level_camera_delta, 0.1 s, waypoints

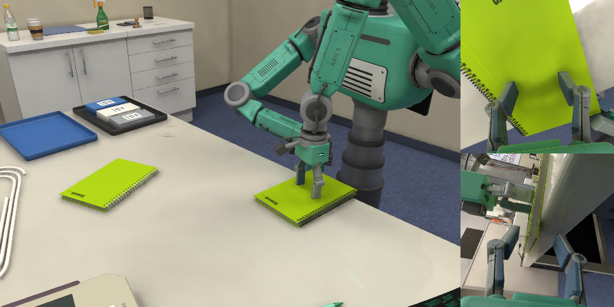R 236 547 975, -21 1 -98, 0 100 1, 51. L 194 522 865, -1 100 0, -40 0 92, 59. Base. Camera 546, 0 44 90, 100 1 0

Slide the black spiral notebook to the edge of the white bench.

R500500500500499500500 L521503515500501499500 B500500500
